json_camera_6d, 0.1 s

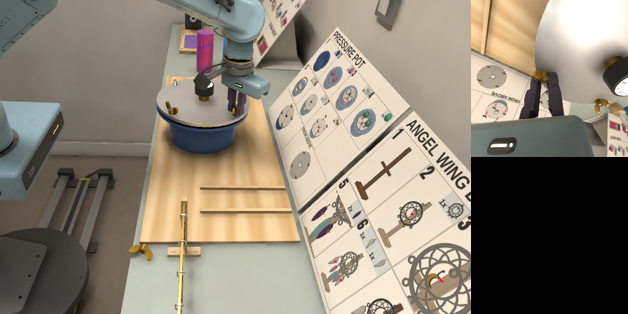R -4 -116 830, -8 79 61, -78 -43 45, 14. Base. Camera 549, 8 -79 -60
{"arm": {"position": [-0.004, -0.116, 0.830], "rotation": [-0.620, 0.437, -0.652, -0.780, -0.432, 0.453], "gripper": 0.014}, "base": [0.000, 0.000, 0.000]}

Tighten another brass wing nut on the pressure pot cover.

{"arm": {"position": [-0.004, -0.116, 0.830], "rotation": [-0.743, 0.358, -0.565, -0.664, -0.498, 0.558], "gripper": 0.000}, "base": [0.000, 0.000, 0.000]}
